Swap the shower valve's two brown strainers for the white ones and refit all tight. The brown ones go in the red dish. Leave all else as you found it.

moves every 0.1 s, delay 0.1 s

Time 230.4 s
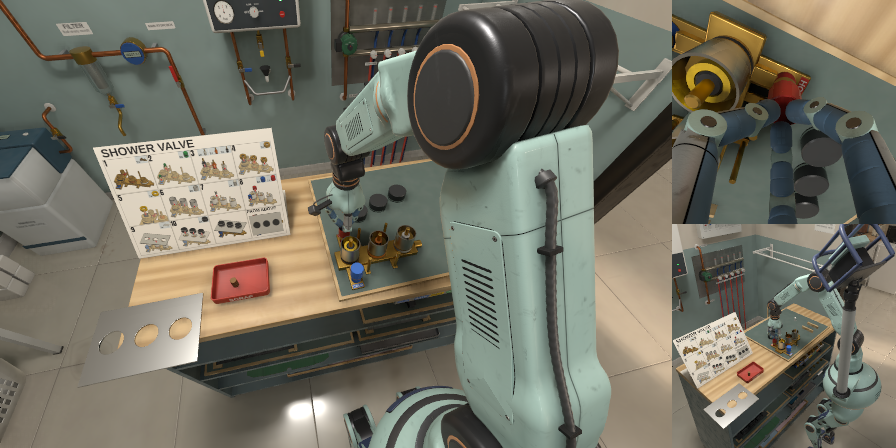C552 R508646362501600500467500594008t500487646i510505646m488504646e532529300 E483552

R498506499499446501500i505501502
R498507499498450501500
R498507499499468500500i504502502m502506501
R498507498499488500500m502507501
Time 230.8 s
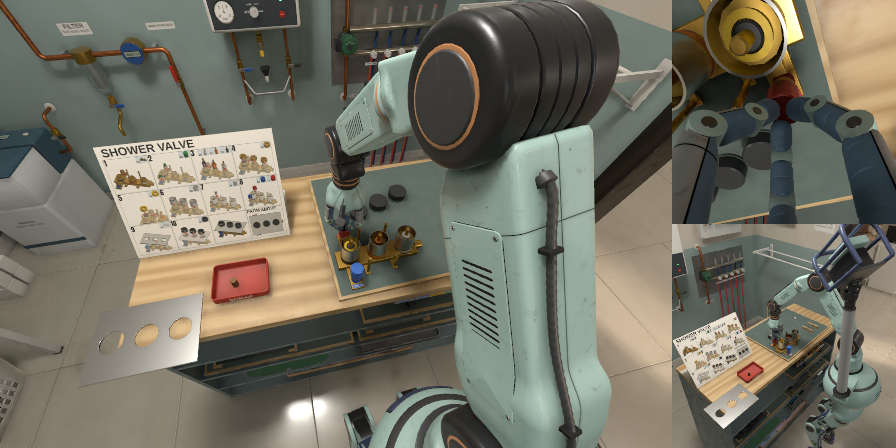C552 R507646362500600500418500557008t500487647i511504647m489504647e532529300 E483552

Ri503503502m501507501
R499507499
R499506499i504503502
R499500499500499500500m499504501
R499494499t500492501i509506501m493507501
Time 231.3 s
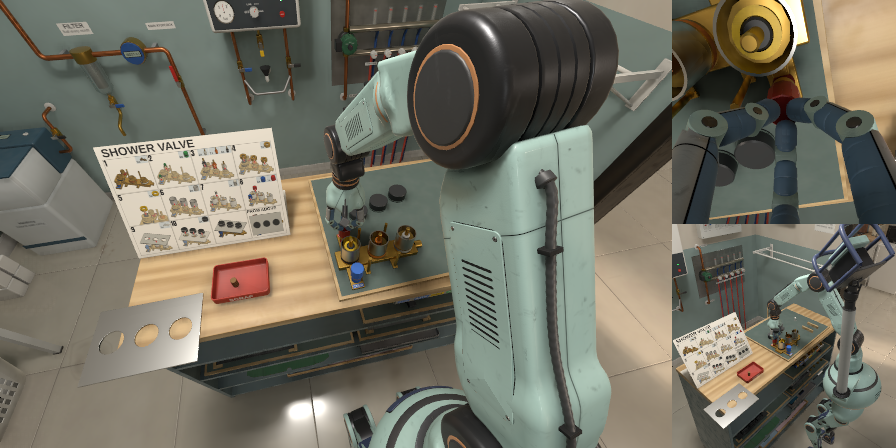C552 R508646362500600500415501553008t500487647i511505647m491508647e532529300 E483552

R499494499t500481500i518512500m483509500
Rt500487499i512508499m486504500
R500499500t500493499i506504499m491501499
Ri500500499
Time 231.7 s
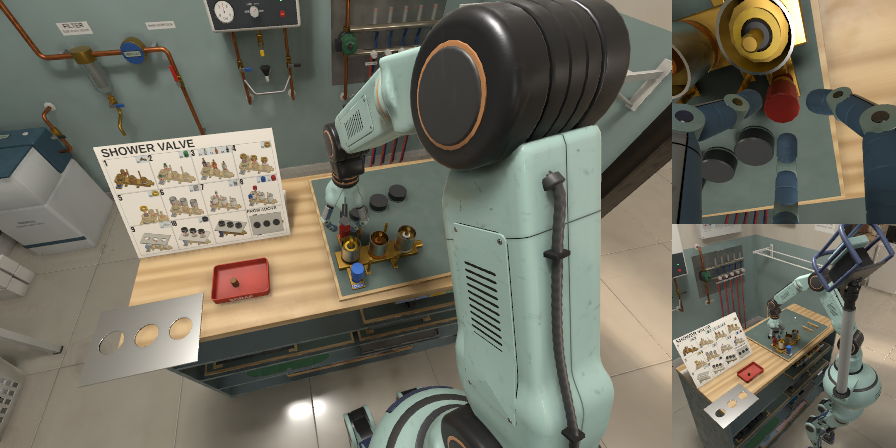C552 R507644361500600500415501552041t500471647i525515647m478515647e533528299 E483552

hold
R500501500
R500506500
R500512500
R500515500
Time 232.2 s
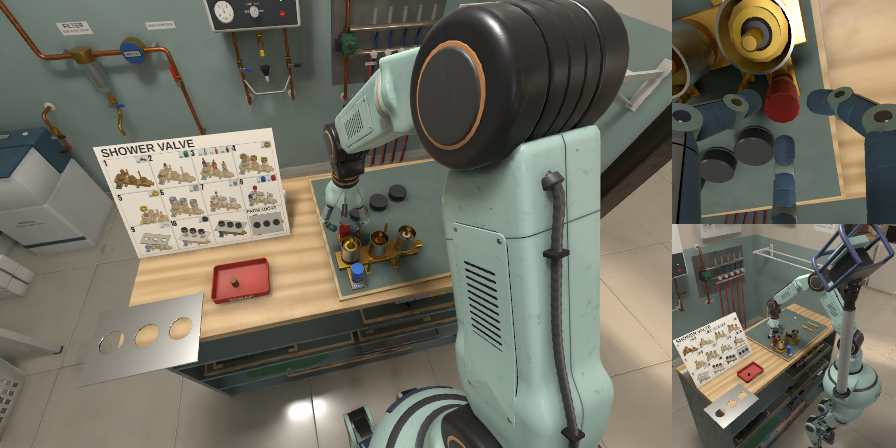C552 R507646361500600500415500552040t500472647i525514646m476514646e532529300 E483552

R500514500
R501508500
R501503499
hold
